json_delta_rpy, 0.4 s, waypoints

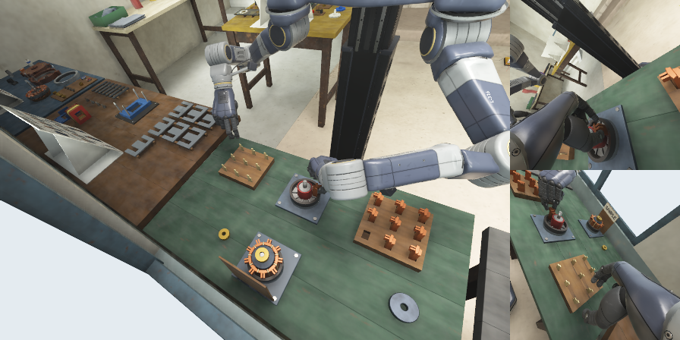R 345 -296 928, 0 0 -100, 87 50 0, 52, tips 15 14 124, 24 81 126, 6 80 125, -10 40 66, -21 39 59. L 409 45 877, 5 -25 -97, 94 34 -4, 9, tips 15 -30 124, 15 -64 126, 6 -44 74, -10 -40 66, -22 -39 59. Base. Camera 780 165 1441, -46 -45 -77, -53 83 -17

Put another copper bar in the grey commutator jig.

{"right": {"position": {"x": 0.6, "y": -0.6, "z": -0.5}, "rotation": {"roll": 0.2, "pitch": 0.1, "yaw": -0.7}, "thumb": {"thumb_x": 0.1, "thumb_y": 0.7, "thumb_z": 0.0}, "ring": {"ring_x": 0.0, "ring_y": 0.0, "ring_z": -0.1}, "little": {"little_x": 0.5, "little_y": 0.0, "little_z": -0.6}}, "left": {"position": {"x": 0.4, "y": 3.1, "z": 27.1}, "rotation": {"roll": 0.7, "pitch": 0.0, "yaw": 12.2}, "thumb": {"thumb_x": 0.1, "thumb_y": 0.2, "thumb_z": 0.0}, "index": {"index_x": -0.1, "index_y": 0.2, "index_z": -0.1}, "middle": {"middle_x": -0.1, "middle_y": -0.2, "middle_z": 0.3}, "ring": {"ring_x": 0.0, "ring_y": -0.1, "ring_z": -0.2}, "little": {"little_x": 1.0, "little_y": 0.0, "little_z": 0.6}}, "base": {"forward": 0.1, "left": -0.2, "turn_left": 0.0}}
